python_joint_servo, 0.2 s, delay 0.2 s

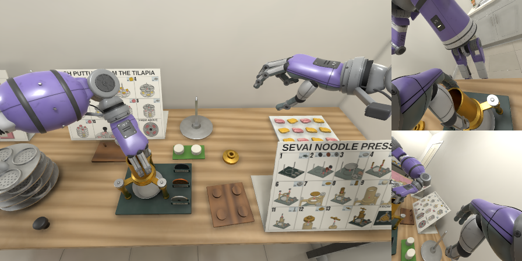R joints 33 59 -10 119 90 -52 -18, 449 -183 362, 32 38 -87, 56 66 50, 60, tips 15 10 124, 24 85 125, 7 85 125, -10 40 66. L joints 82 47 -85 91 114 -87 -100, 371 170 182, 0 0 -100, 77 64 0, 67, tips 15 -5 125, 24 -88 126, 6 -88 126, -10 -41 61. Torso joints 526. Base. Head 0 48. Camera 99 0 620, 67 0 -74, 0 -100 0
right.servo_j([0.576, 1.036, -0.168, 2.083, 1.574, -0.900, -0.323])
right.gripper.move(0.060)
right.move_thumb(0.015, 0.010, 0.124)
right.move_index(0.024, 0.085, 0.125)
right.move_middle(0.007, 0.085, 0.125)
right.move_ring(-0.010, 0.040, 0.066)
left.servo_j([1.425, 0.829, -1.480, 1.590, 1.989, -1.514, -1.743])
left.gripper.move(0.067)
left.move_thumb(0.015, -0.005, 0.125)
left.move_index(0.024, -0.088, 0.126)
left.move_middle(0.006, -0.088, 0.126)
left.move_ring(-0.010, -0.041, 0.061)
torso.move(0.526)
base.move(0.000, 0.000, 0.000)
head.move(-0.001, 0.838)

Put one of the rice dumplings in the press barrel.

right.servo_j([0.576, 1.036, -0.168, 2.083, 1.575, -0.900, -0.324])
right.gripper.move(0.059)
left.servo_j([1.446, 0.822, -1.469, 1.596, 2.000, -1.542, -1.733])
left.gripper.move(0.072)
left.move_thumb(0.015, -0.004, 0.125)
left.move_index(0.024, -0.090, 0.125)
left.move_middle(0.006, -0.090, 0.125)
left.move_ring(-0.010, -0.040, 0.065)
head.move(-0.001, 0.837)
